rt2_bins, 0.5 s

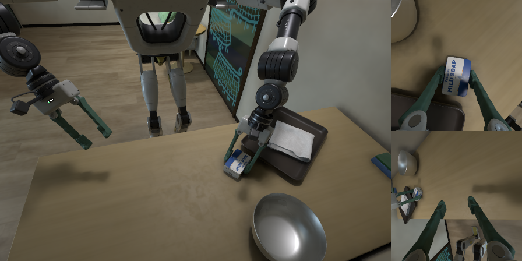R 632 -298 997, 40 45 -80, -4 -86 -50, 60. L 750 130 885, 22 -30 -93, -80 -60 0, 61. Camera 1045 -147 1429, -64 24 -73, 28 96 7

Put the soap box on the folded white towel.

0 128 128 128 128 128 128 133 128 128 128 128 128 128 152
